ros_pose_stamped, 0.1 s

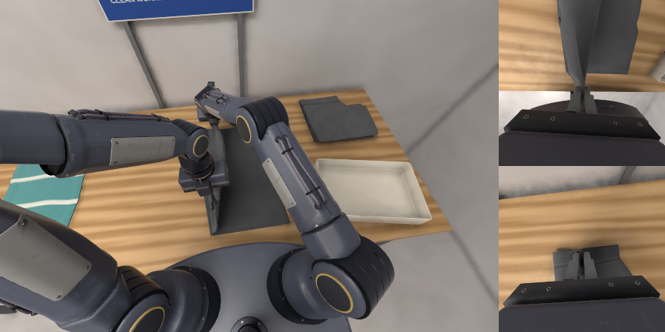R 711 42 87, 44 -1 -90, -1 -100 0, 8. L 304 52 220, -10 -10 -99, 0 -99 10, 5. Base. Head -8 58. Camera 42 -9 778, 52 -7 -85, -14 -99 0
right_pose: {position: {x: 0.7105, y: 0.0419, z: 0.0866}, orientation: {x: 0.975, y: -0.007, z: 0.223, w: 0.004}}
right_gripper: {position: 0.0079}
left_pose: {position: {x: 0.3037, y: 0.0516, z: 0.2200}, orientation: {x: 0.997, y: -0.005, z: -0.051, w: 0.051}}
left_gripper: {position: 0.0053}
base: {forward: 0.0000, left: 0.0000, turn_left: 0.000}
head: {pan: -0.139, tilt: 1.012}

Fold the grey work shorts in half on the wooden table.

right_pose: {position: {x: 0.7105, y: 0.0416, z: 0.0856}, orientation: {x: 0.975, y: -0.007, z: 0.224, w: 0.000}}
right_gripper: {position: 0.0042}
left_pose: {position: {x: 0.3032, y: 0.0484, z: 0.2185}, orientation: {x: 0.997, y: -0.005, z: -0.051, w: 0.051}}
left_gripper: {position: 0.0071}
base: {forward: 0.0001, left: 0.0001, turn_left: 0.000}
